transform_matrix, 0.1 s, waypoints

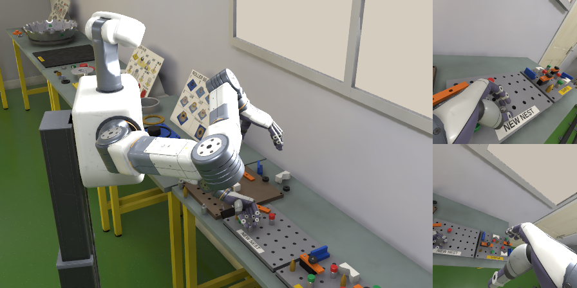R 461 -150 454, 0 0 -100, 100 0 0, 96, tips 15 -12 123, 21 106 124, 4 106 125, -13 107 122, -28 104 102. L 494 43 36, 11 -78 -62, -99 -13 -1, 15, tips 15 -32 125, 24 -61 125, 6 -62 125, -10 -41 66, -22 -39 59. Base. Camera 133 -1459 1126, 14 88 -44, 99 -16 -1
right matrix: 0.001 1.000 0.000 0.461 1.000 -0.001 0.000 -0.150 0.000 0.000 -1.000 0.454; gripper: 0.096; thumb: 0.015 -0.012 0.123; index: 0.021 0.106 0.124; middle: 0.004 0.106 0.125; ring: -0.013 0.107 0.122; little: -0.028 0.104 0.102
left matrix: 0.075 -0.991 0.108 0.494 -0.613 -0.131 -0.779 0.043 0.786 -0.008 -0.618 0.036; gripper: 0.015; thumb: 0.015 -0.032 0.125; index: 0.024 -0.061 0.125; middle: 0.006 -0.062 0.125; ring: -0.010 -0.041 0.066; little: -0.022 -0.039 0.059
base: 0.000 0.000 0.000

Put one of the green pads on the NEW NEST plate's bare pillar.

left matrix: 0.070 -0.992 0.102 0.493 -0.619 -0.124 -0.776 0.043 0.782 -0.009 -0.623 0.043; gripper: 0.019; thumb: 0.015 -0.029 0.125; index: 0.024 -0.064 0.125; middle: 0.006 -0.063 0.125; little: -0.021 -0.039 0.060
